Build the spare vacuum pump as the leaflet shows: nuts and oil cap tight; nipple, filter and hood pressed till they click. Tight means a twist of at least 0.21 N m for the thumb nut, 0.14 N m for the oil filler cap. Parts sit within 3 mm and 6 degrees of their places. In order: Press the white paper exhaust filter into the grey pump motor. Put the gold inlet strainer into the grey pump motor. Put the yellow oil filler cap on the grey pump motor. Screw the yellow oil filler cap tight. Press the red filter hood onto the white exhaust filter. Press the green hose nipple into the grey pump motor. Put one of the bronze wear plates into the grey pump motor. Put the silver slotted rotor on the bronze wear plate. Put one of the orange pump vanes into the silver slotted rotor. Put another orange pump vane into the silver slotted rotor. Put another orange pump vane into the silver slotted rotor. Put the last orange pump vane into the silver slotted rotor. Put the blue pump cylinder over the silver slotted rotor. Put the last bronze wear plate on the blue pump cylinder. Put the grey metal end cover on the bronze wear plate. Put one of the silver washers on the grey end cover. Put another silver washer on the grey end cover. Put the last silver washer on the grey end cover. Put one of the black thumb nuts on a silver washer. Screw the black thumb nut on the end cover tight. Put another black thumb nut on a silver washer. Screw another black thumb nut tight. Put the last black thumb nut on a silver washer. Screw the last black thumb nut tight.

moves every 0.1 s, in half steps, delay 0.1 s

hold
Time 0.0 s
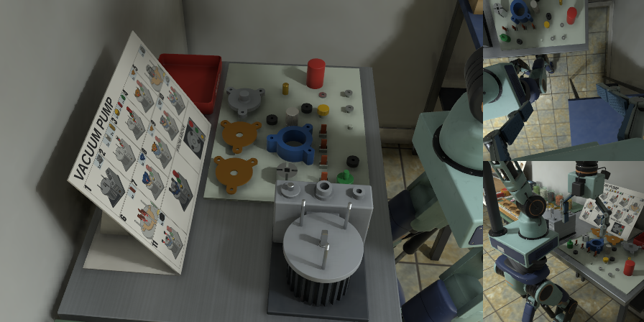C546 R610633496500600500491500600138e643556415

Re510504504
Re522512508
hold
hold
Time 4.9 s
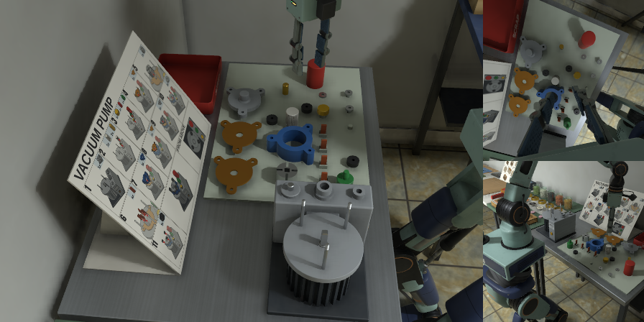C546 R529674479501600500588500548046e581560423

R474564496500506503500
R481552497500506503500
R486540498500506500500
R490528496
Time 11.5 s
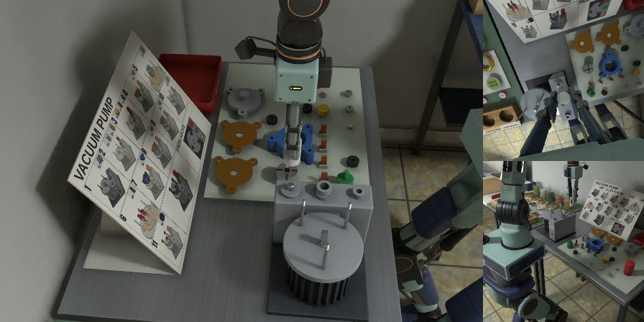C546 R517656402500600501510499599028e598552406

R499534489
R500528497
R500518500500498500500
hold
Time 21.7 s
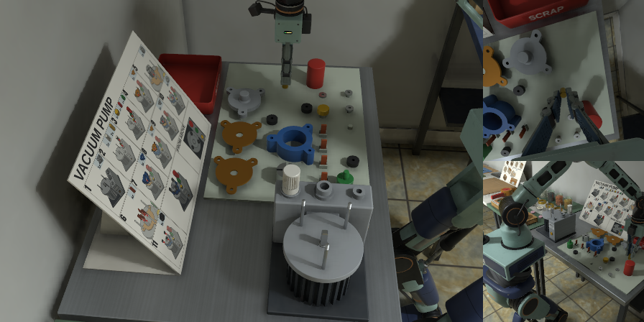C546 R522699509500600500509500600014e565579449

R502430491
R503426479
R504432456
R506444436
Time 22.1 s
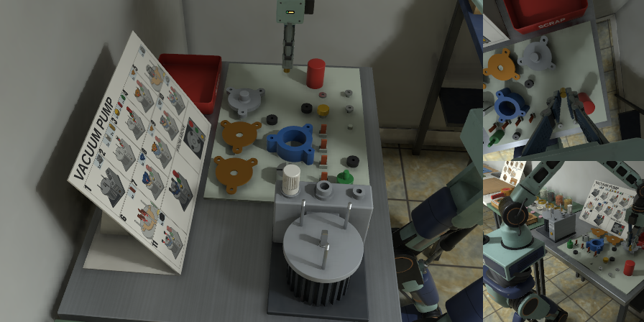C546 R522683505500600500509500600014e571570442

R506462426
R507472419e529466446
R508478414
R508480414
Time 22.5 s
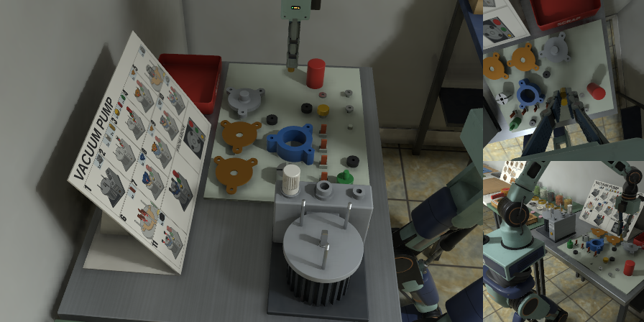C546 R524675488500600501509499600014e579562431

R509480417
R509480417
R510478416
R510478416
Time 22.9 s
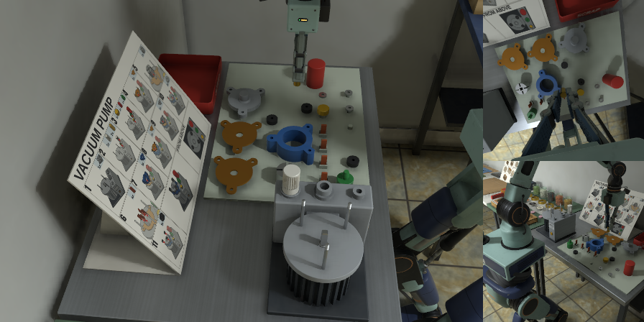C546 R526671472500600501509499600014e586557424

R508480414
R507480413
R504480416
R506482417
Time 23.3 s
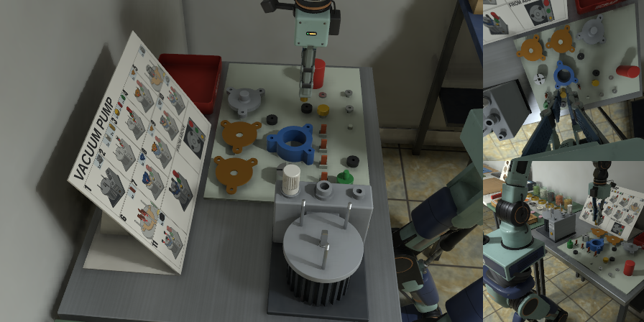C546 R527667454500600501509499600014e596552418

R507484416
R508484414
R509480417
R509478417
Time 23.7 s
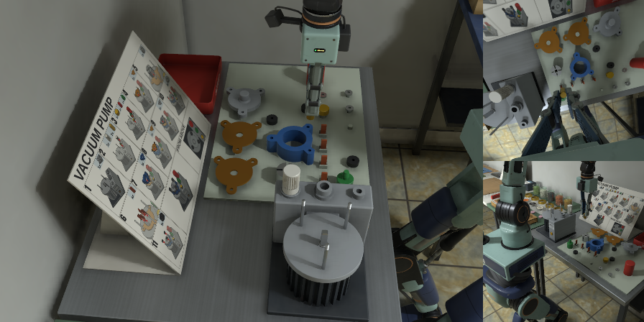C546 R529662433500600501509499600014e606549415

R509480420
R507486416
R504494416
R505498419
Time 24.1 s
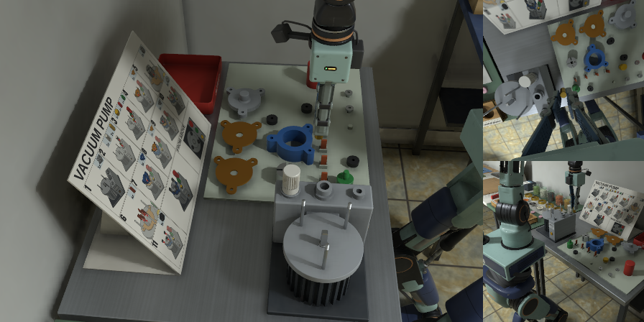C546 R531659415500600501509499600014e610548413

R504502426
R504508437
R502520459
R500530479
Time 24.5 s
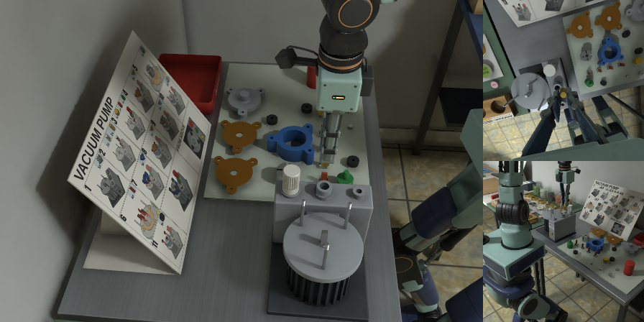C546 R532660399500600501509499600014e608549410

R498528493
R500518500
R500508500
hold
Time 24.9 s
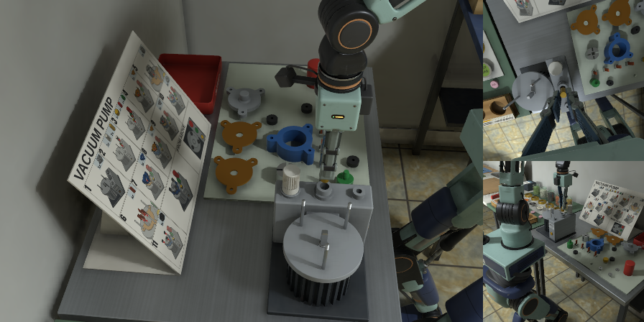C546 R532665398500600500509500600014e606550409

hold
hold
R500502500
R500506497
R501508496
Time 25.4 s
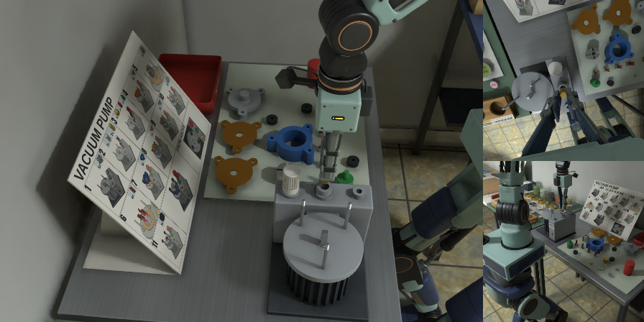C546 R532666398500600500509500600014e606550409

R501508498
R500508500
R500508500
R500508500
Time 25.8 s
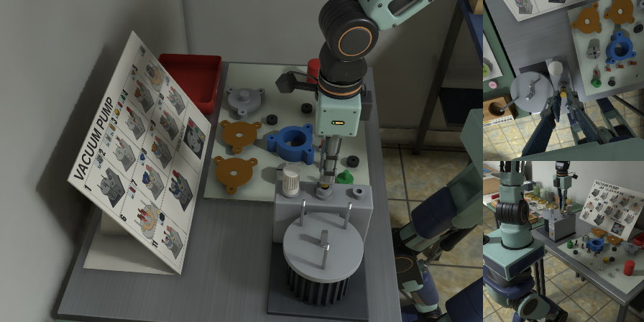C546 R532667397500600500509500600014e605550408

R502508501
R500508500
R498508499
R500510500
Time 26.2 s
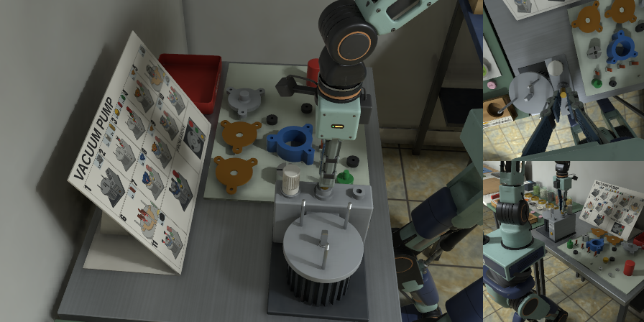C546 R532669397501600500509500600014e604550408

R500510500
R501508498
R501508498
R500510500
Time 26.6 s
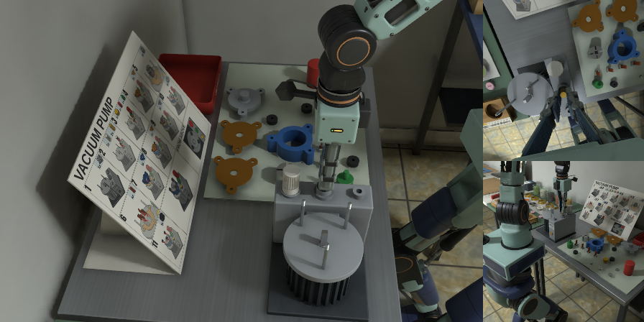C546 R532671397500600500509500600014e603550407

R500510500
R500506500
R500502500
hold
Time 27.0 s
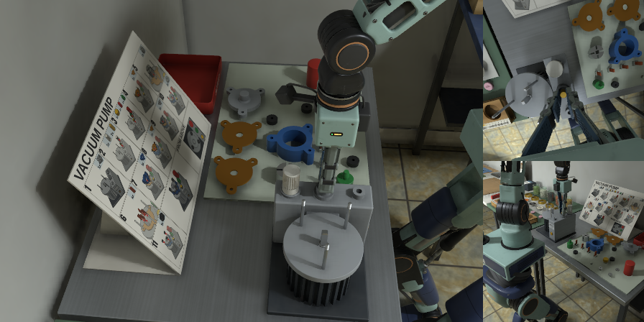C546 R532673397500600500509500600014e602551407

hold
R500500500500500500514
hold
hold
hold
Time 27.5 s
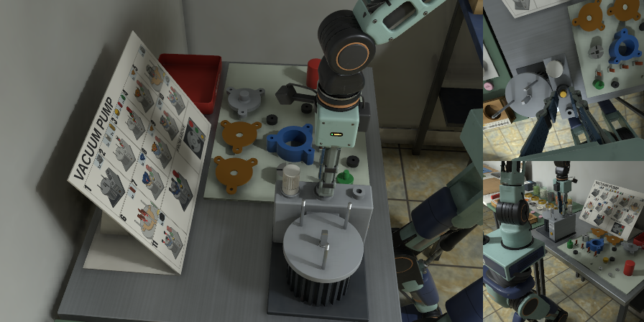C546 R532673397500600500509500600028e602551407

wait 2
R500492500
R498484499
R498472499
R499462502
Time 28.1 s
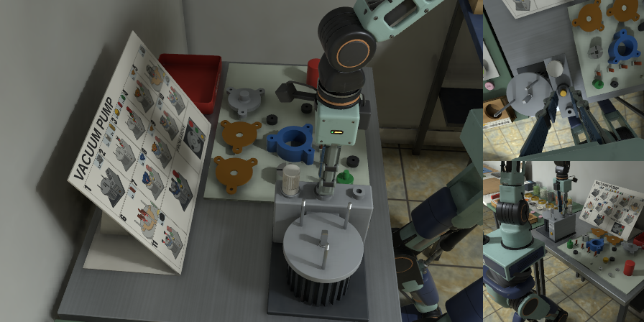C546 R532671397500600500509500600028e603550408

R499452513
R502448525
R506464551
R509484575500500500505
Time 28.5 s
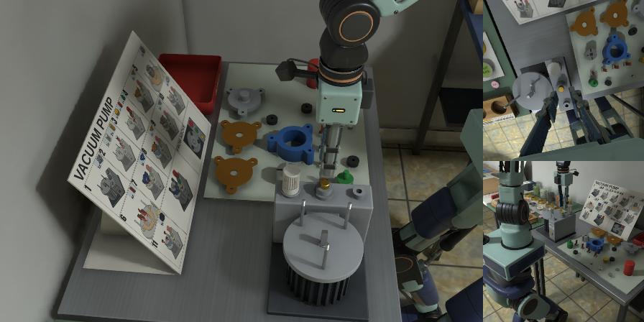C546 R532660401500600500509500600029e610548412

R510498586
R508506584
R509510587
R509516587
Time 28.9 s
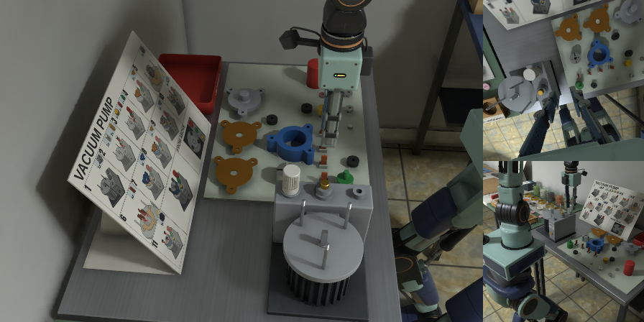C546 R534660419500600499509501600034e612548416

R510522586
R510528583
R511536581
R511540579501500498505
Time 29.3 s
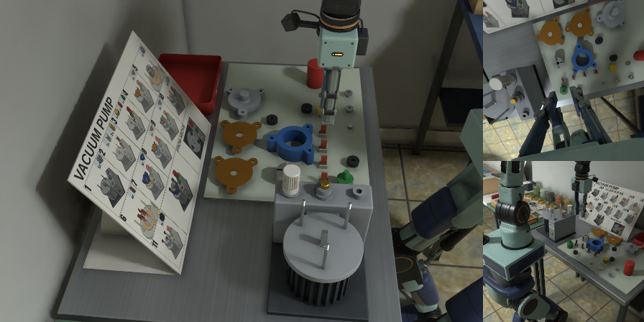C546 R536665438500600499509501600034e607549418

R512540580e458510503
R509540577502500501500
R509542577
R508542579
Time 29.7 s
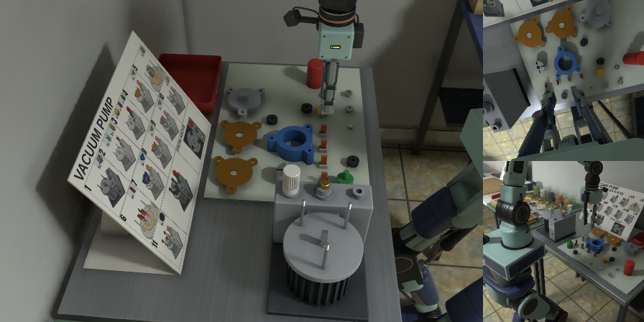C546 R539674455500600499509501600039e597552420

R508540579
R510540580
R510540583
R512542577502500501504
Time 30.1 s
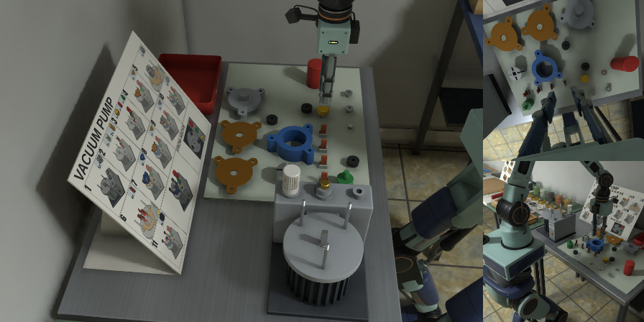C546 R541683473500600499509501600039e587557427

R511552566
R509564550
R505570531500500500497
R504568514
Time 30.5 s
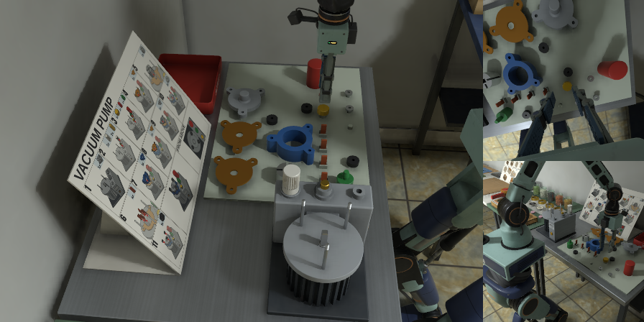C546 R543696486500600499509501600043e577564437

R502556501
R501542498
R501530498
R501520498
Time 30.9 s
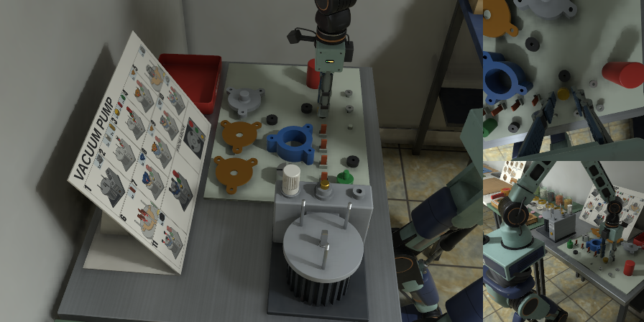C546 R543707487500600499509501600039e572569441

hold
hold
hold
hold
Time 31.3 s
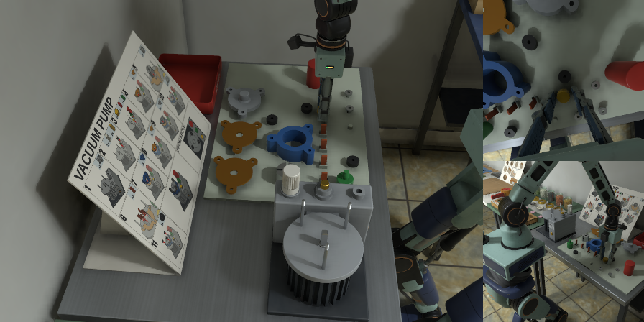C546 R543709487500600499509501600039e572570442

R500500500500500500460
hold
hold
hold
hold
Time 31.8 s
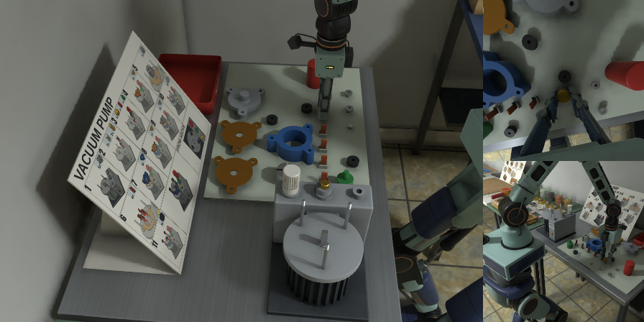C546 R543709487500600499509501600027e572570442

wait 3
R500494500503500500500
R498486499
R501474498
R500462500
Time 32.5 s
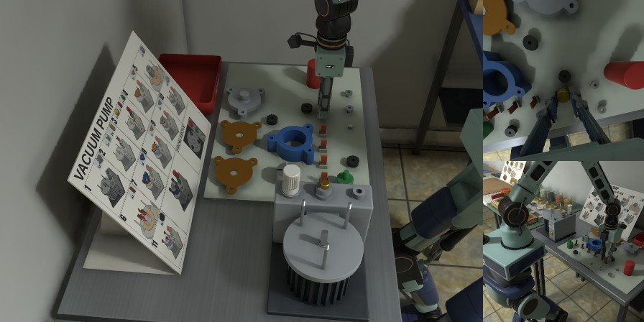C546 R543707486500600501509499600026e574568440

R500450500e521478476
R500438497
R498430487
R498428477
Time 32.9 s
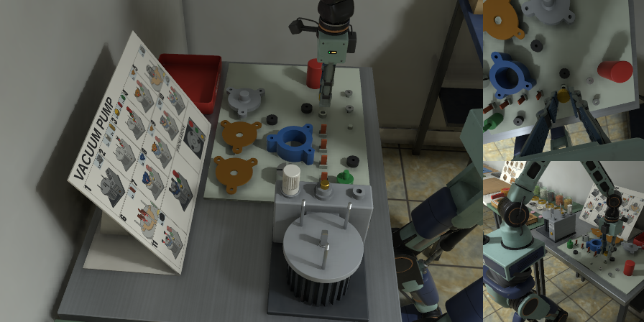C546 R543695486500600501509499600026e580562434

R501436456
R504448437
R505458425
R505468422
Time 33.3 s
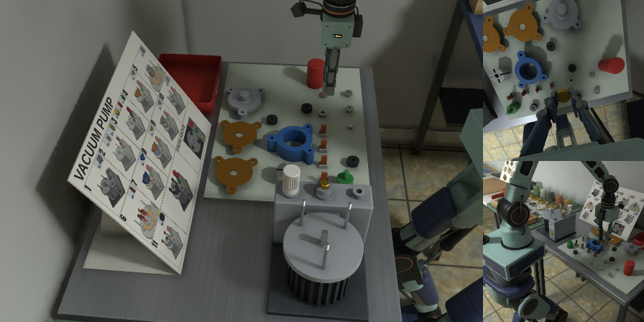C546 R544682475500600501509499600026e592554425

R503474418
R500476418
R500474418
R502472416
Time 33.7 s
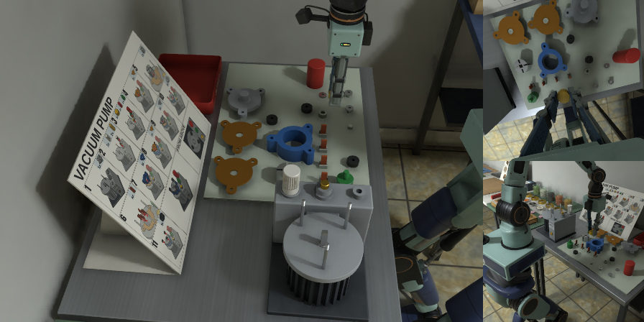C546 R544676460500600501509499600026e601551420

R503474415
R504476416
R505476419
R503476420
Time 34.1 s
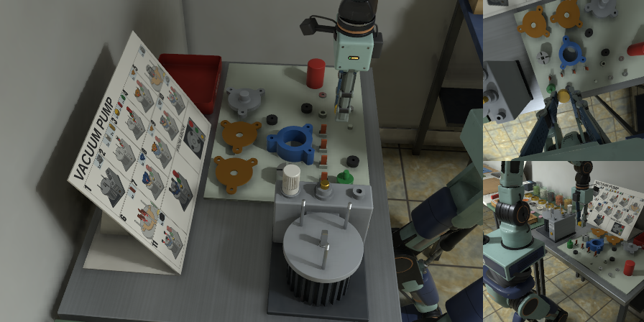C546 R545670439500600501509499600026e614548418

R502474419
R500474418
R500480418
R502488419
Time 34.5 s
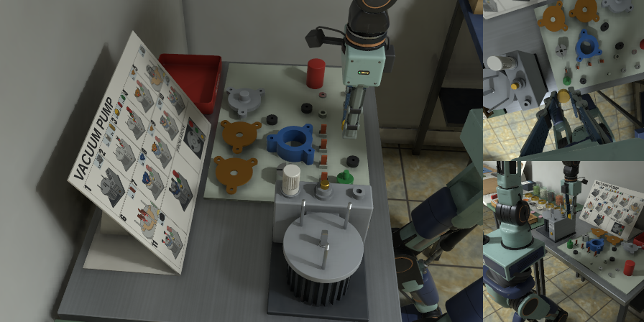C546 R545664421500600501509499600026e620547418

R504496416
R507502416
R508508424
R506516439
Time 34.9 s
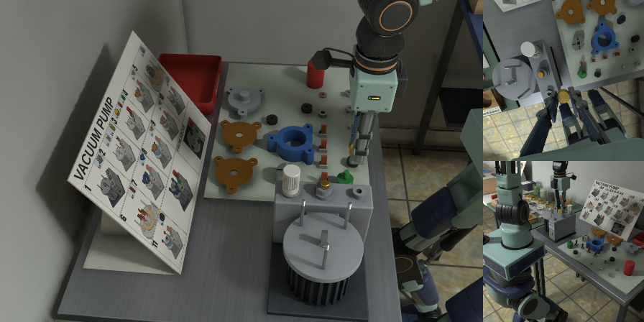C546 R546664403500600501509499600026e619547416

R503526463
R503534484
R502528494
R501518498
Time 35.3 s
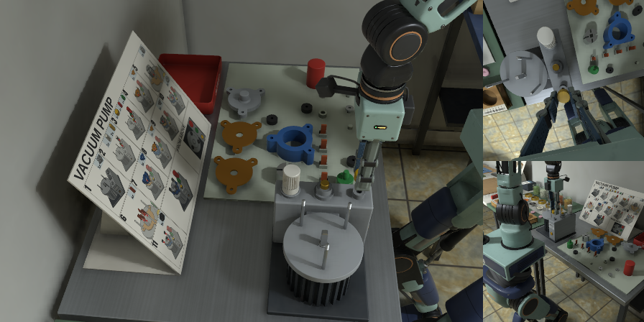C546 R547670396501600501509499600026e615547413

hold
hold
hold
hold
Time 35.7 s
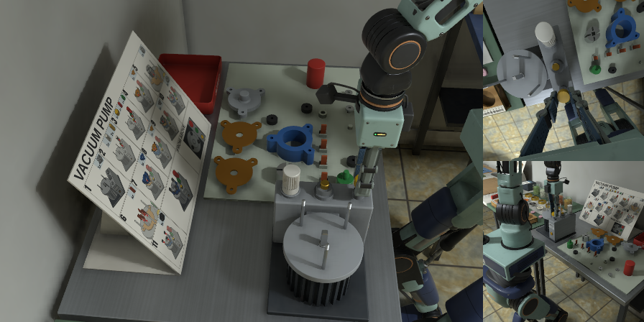C546 R547671396500600501509499600026e615548413

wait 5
R499502502
R496504502
R496506502
R497506500
R498506499
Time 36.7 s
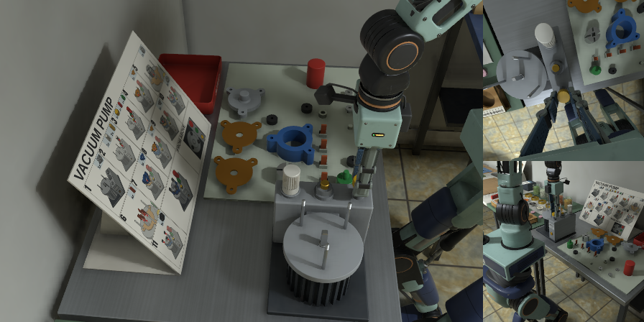C546 R547672396500600501509499600026e614548412

R500506500497500500500
R500506500
R500506500
R500506500
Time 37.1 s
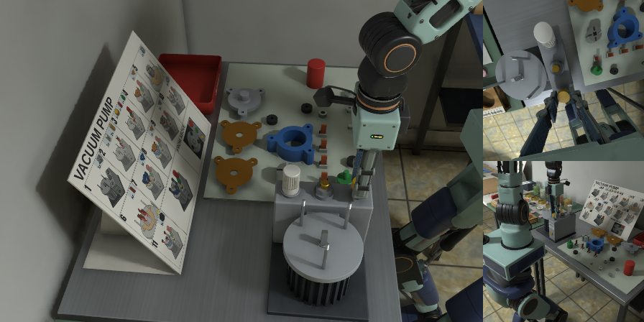C546 R547673396500600499509501600026e613548412

R500506500
R500506500
R500500500
hold
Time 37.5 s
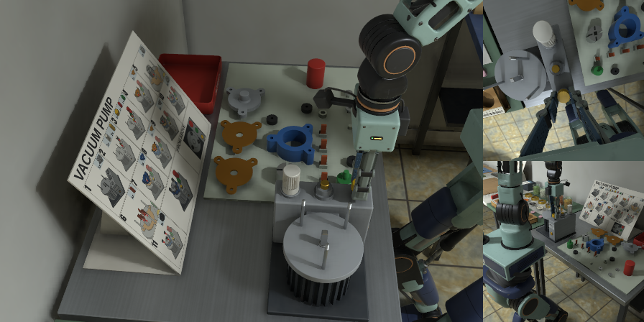C546 R547674396500600499509501600026e613548412

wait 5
R499502502
hold
R499504502
hold
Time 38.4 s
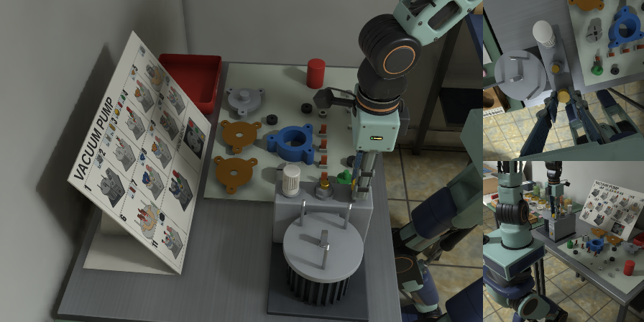C546 R547674396500600499509501600026e612548412

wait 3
R497502500
hold
R497504500
hold
hold
R497502500502508501500
R499502502502524501500
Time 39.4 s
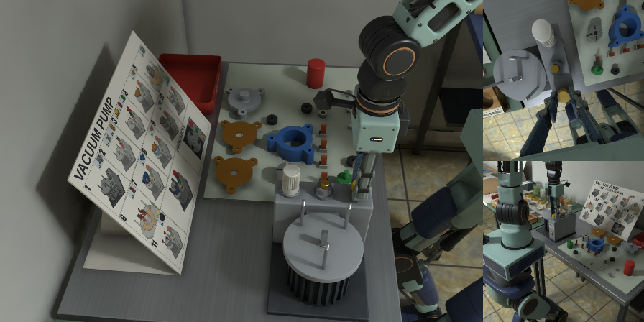C546 R547675396500600499510501600026e612548412

R499502502500542500500
R499502502500560500500
R499502502500574500500
R497502500500586500500
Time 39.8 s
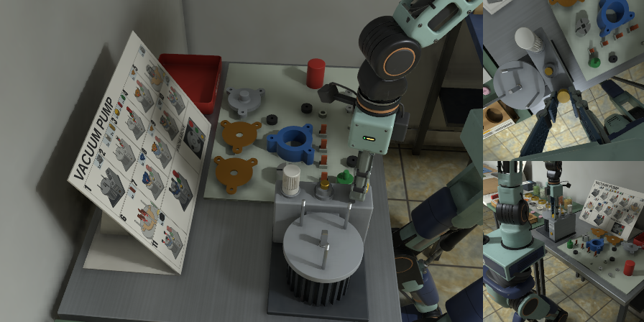C546 R547675396500600499544500590026e612548412

R498502499500592500500
R497504500500592500500
R497502500500592500500
R497502500500592500500
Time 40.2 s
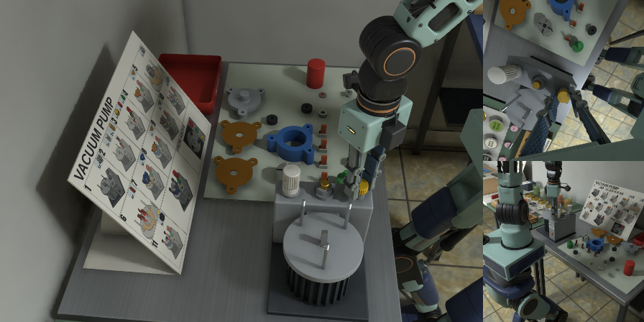C546 R547675396500600499587500549026e612548411

R497502500500596500500
R497502500500594500500
R497502500500594500500
R497502500500594500500
